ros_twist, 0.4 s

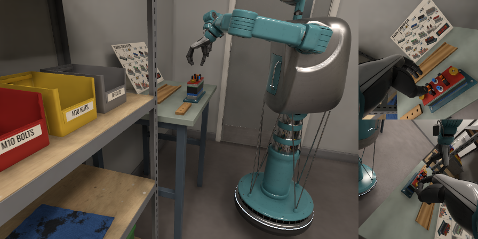R 488 -222 1075, -1 -12 -99, 16 98 -12, 0, tips 32 78 95, 29 110 121, 6 40 64. L 537 4 1043, 2 -1 -100, -99 16 -2, 36, tips 15 -22 125, 24 -73 125, 7 -73 125. Base. Camera 473 1230 1210, 11 -92 -37, -99 -13 3

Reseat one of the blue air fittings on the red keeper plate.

right_twist: {linear: {x: -0.077, y: -0.033, z: 0.022}, angular: {x: 0.00, y: 0.00, z: 0.00}}
right_gripper: {position: 0.000}
right_thumb: {thumb_x: 0.000, thumb_y: 0.000, thumb_z: 0.000}
right_index: {index_x: 0.000, index_y: 0.000, index_z: 0.000}
right_middle: {middle_x: 0.000, middle_y: 0.000, middle_z: 0.000}
left_twist: {linear: {x: -0.078, y: 0.091, z: 0.056}, angular: {x: 0.00, y: 0.01, z: 0.00}}
left_gripper: {position: 0.090}
left_thumb: {thumb_x: 0.000, thumb_y: 0.052, thumb_z: 0.001}
left_index: {index_x: -0.002, index_y: -0.055, index_z: 0.001}
left_middle: {middle_x: 0.000, middle_y: -0.055, middle_z: 0.000}
cmd_vel: {linear: {x: 0.000, y: 0.000}, angular: {z: 0.000}}
